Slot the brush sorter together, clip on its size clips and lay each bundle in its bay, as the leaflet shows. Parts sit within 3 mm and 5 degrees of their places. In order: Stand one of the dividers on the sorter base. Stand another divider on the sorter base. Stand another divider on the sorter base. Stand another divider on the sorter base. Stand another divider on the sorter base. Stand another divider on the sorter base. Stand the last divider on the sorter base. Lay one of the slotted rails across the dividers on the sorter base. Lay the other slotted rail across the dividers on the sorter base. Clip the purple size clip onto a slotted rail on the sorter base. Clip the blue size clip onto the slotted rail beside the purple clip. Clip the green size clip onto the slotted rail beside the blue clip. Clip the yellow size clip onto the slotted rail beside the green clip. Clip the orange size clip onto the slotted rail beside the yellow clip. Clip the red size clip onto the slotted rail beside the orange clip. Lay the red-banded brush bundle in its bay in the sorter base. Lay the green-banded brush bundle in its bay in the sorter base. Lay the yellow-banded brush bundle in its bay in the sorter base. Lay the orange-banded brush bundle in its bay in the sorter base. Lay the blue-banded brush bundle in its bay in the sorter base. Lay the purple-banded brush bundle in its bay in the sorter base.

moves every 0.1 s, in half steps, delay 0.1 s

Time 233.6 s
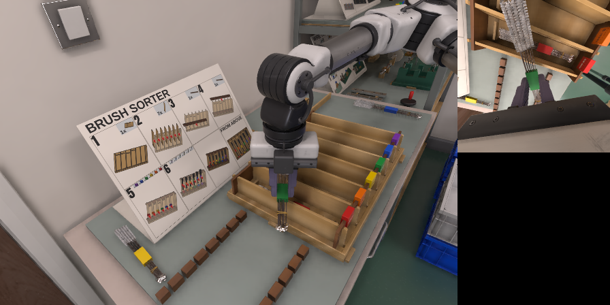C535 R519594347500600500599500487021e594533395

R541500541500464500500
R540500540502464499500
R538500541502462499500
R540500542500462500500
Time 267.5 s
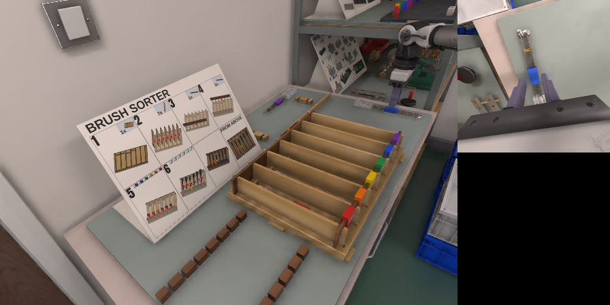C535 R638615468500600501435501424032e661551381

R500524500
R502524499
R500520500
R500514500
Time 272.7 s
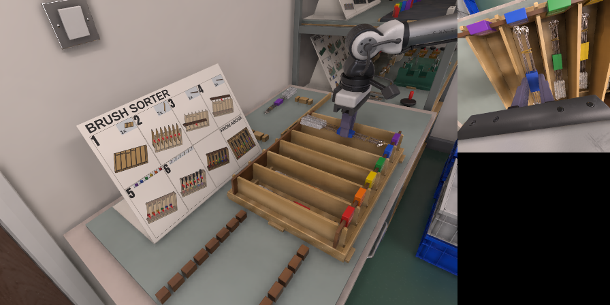C535 R571599404500600501434500425020e658531379

R501522502
R500526503500498500500
R498532501
R500536500
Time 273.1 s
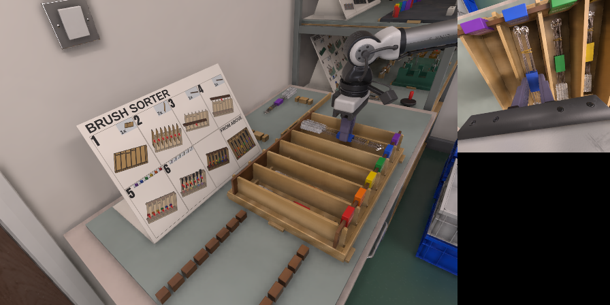C535 R571604404500600500434500425020e657534380

R500534500
R500532500
R500526500
R500522500
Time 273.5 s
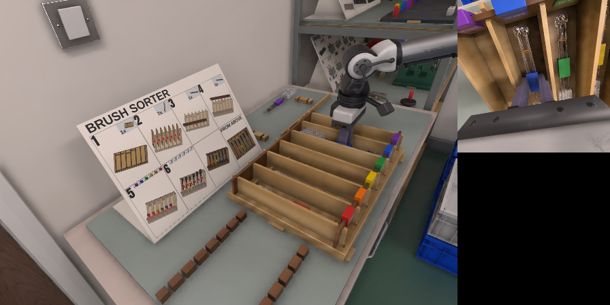C535 R571611404500600500434500425020e657537381

R500516500
R500510500
R500504500
hold
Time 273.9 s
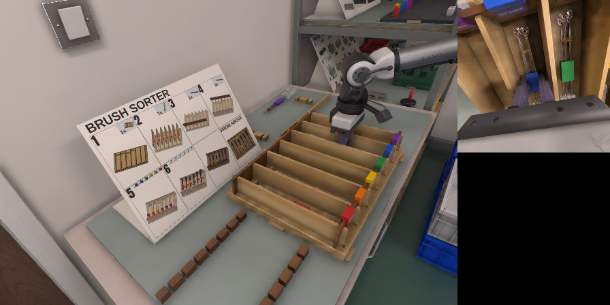C535 R571615404500600500434500425020e657539382

hold
hold
R502500499500500500514
R502502499500500500504
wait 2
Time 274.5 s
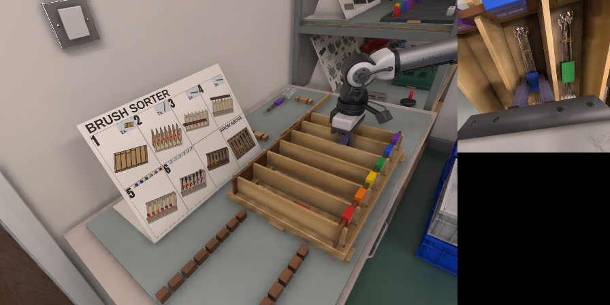C535 R571615404500600500434500425027e657539382

hold
hold
R500496500
R500480500
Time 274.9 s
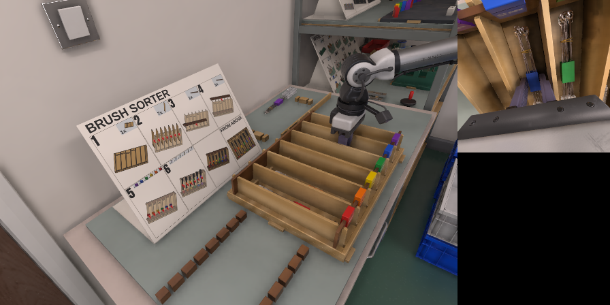C535 R571615404500600500434500425024e657539382

R500462500
R500446497
R499434498
R500434500
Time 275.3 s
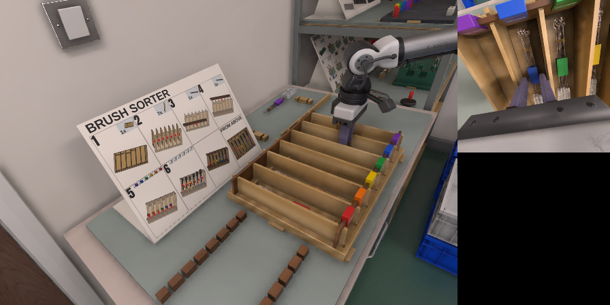C535 R571606404500600501434500425024e657535381

R500440500
R500454500
R501466502
R501482502
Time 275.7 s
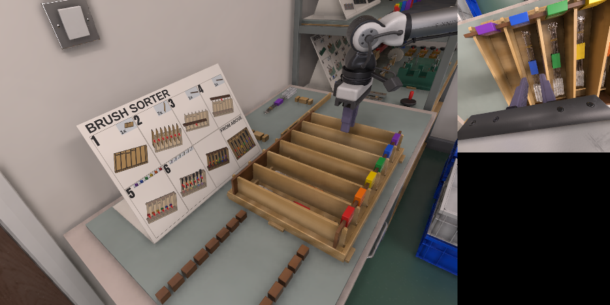C535 R571595404500600500434500424024e658529378

hold
hold
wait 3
B501496500
B503490500
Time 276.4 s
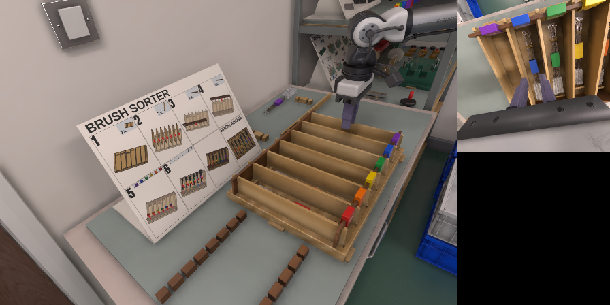C535 R571593404500600500434500425024e658528378

B506483500
B508476500
B510470500
B511466500
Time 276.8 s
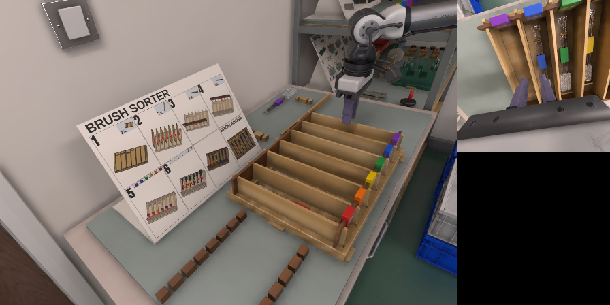C535 R574593411500600500434500425024e660528384

B512463500
B513460500
B513459500
B513459500
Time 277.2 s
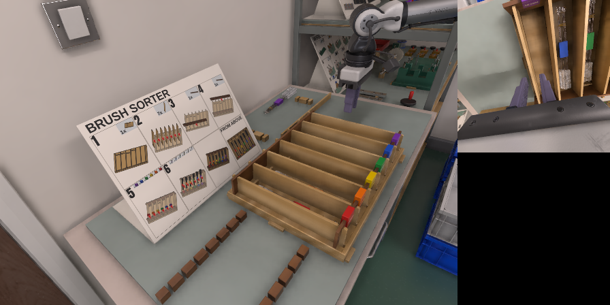C535 R582593429500600500434500425024e669528404

B513461500
B512464501
B511469501
B509473500
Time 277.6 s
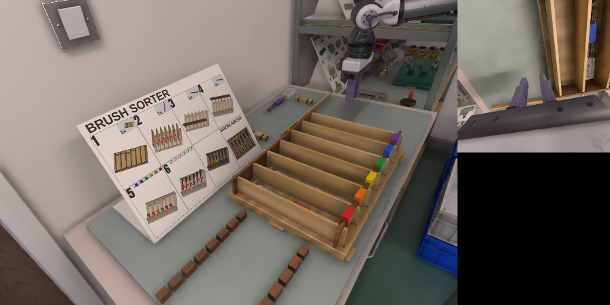C535 R588593443500600500434500424024e674528416

B507479499
B504486500
B502493500
hold
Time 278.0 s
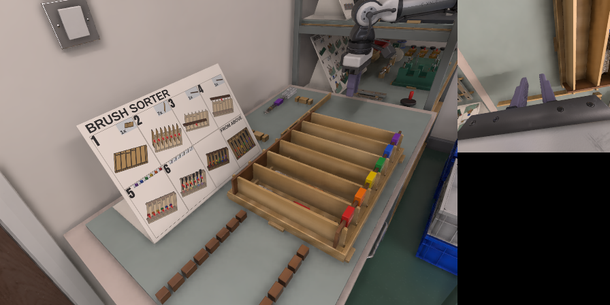C535 R591593451500600500434500424024e677528425

hold
hold
hold
R497500503
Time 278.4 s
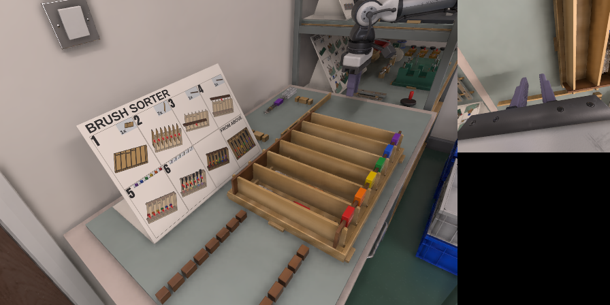C535 R591593451500600500434500425024e678528425

R488500513500494500500
R476500527500486500500
R465500539500476500500
R459500547500470500500
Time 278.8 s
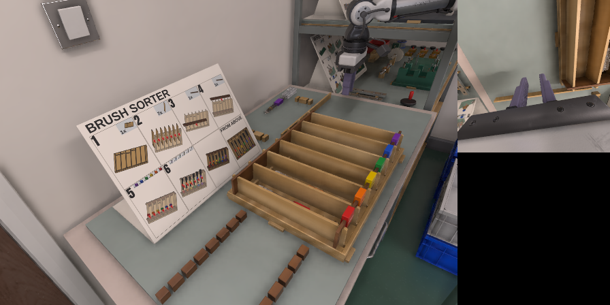C535 R588593455500600500440500420024e675529427

R457500548500468500500
R457500545500466500504
R462498541503464500500
R463498540503464500500
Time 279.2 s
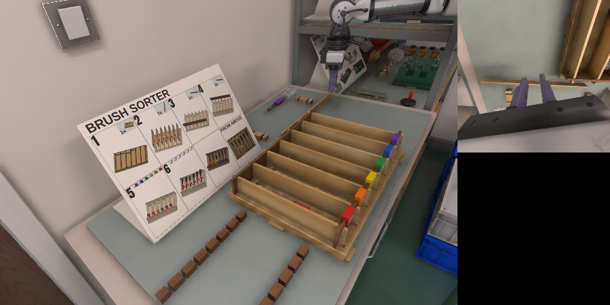C535 R578593466500600500464500407029e663532436

R466500540500466500500
R468500539500466500500
R468500536500466500500
R469500535501466502500
